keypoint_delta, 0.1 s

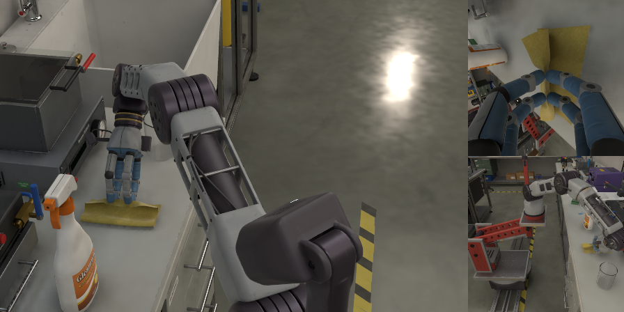R -253 1016 1289, -9 70 -71, 8 72 69, 0, tips 18 -8 145, 18 7 145, -18 8 145, -18 -8 145. Camera 1904, -1 58 82, 100 1 0

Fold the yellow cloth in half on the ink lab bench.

R500500500499493493501507507t500492501i500508501m500507501r500492501
